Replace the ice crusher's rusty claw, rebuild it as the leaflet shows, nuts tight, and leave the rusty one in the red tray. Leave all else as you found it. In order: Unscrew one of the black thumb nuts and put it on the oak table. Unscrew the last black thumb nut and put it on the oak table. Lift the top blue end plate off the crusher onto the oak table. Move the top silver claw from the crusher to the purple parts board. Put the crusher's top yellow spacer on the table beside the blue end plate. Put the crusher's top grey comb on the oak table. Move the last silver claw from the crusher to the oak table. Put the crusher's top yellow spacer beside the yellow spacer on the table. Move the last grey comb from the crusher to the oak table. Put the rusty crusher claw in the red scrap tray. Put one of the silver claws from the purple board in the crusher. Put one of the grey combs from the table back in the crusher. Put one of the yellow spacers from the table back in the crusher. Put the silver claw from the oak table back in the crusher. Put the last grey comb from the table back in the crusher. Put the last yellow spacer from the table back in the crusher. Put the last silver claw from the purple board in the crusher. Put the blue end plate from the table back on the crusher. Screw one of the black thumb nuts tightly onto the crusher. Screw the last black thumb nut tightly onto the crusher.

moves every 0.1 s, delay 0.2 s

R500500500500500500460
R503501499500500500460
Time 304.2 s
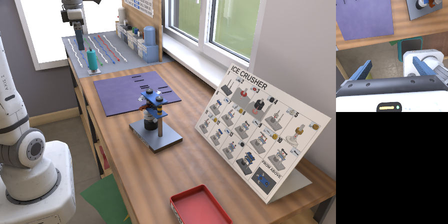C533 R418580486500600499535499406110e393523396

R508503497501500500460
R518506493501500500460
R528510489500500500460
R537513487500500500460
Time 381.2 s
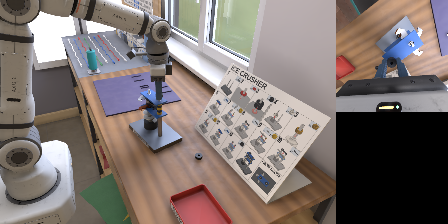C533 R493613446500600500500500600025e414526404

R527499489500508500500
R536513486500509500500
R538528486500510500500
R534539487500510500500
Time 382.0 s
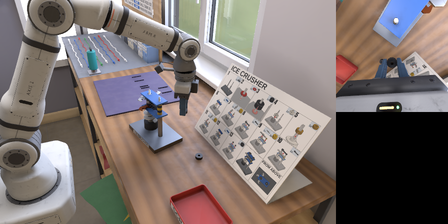C533 R515628437499600500525500597025e432532407

R516550494501510500500
R513548494500509500500
R508539497
R503528499500501499500
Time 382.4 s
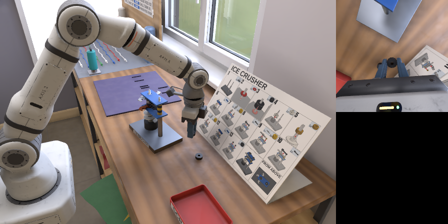C533 R522650434499600500539500592025e445540409

R500517499
R500510499
R501504500
hold
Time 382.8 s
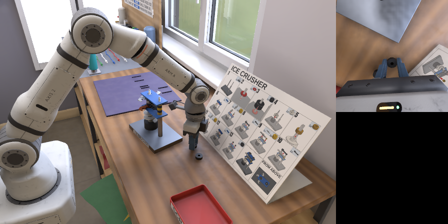C533 R524662433500600500541500591025e452546411

hold
hold
R500500500500500500515
R500500500500500500513
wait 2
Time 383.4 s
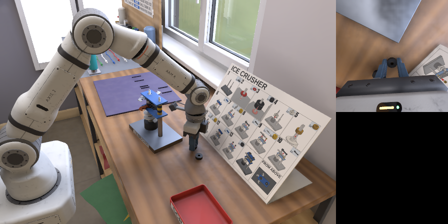C533 R524662433500600500541500591025e453546411

R499498500
R499492500
R499484501500501500525
R496470503500505500500
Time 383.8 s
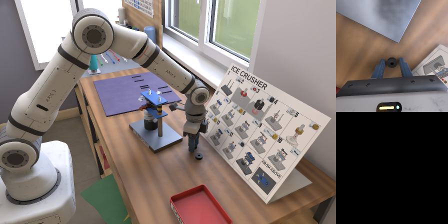C533 R524662433500600500541500591038e453546411

R491458504500508500500
R487450506500510500500
R485448508500511500500
R485447509500511500500
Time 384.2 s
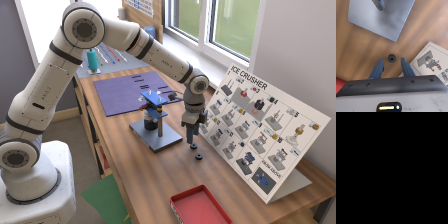C533 R522650434500600500547500588051e446541410

R483447509500512501500
R477450511500512501500
R471456515500511500500
R464465519500511500500
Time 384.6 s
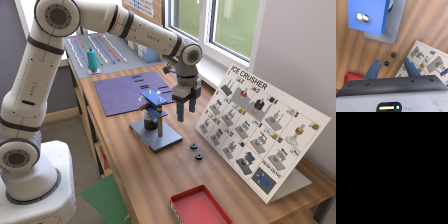C533 R515627438500600500562500579063e433533407

R458474523501511501500
R457485524501511501500
R459494522500511501500
R472503516500509501500
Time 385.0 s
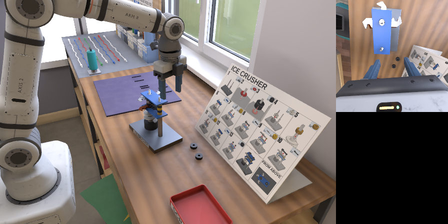C533 R500611446501600500574500567063e419527405

R485508509500505501500
R494506503
hold
hold
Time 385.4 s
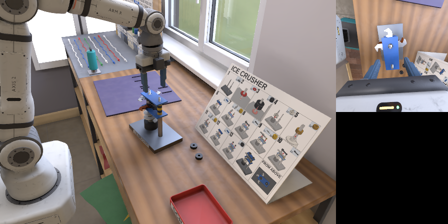C533 R488611453500600500582500557063e412526405

hold
R500505500
R500509500
R500514500
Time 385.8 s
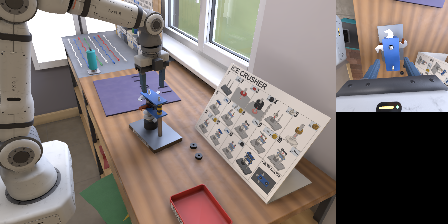C533 R487611454500600500582501557063e412526405

R500516500
R500515500
R500510500
R500505500
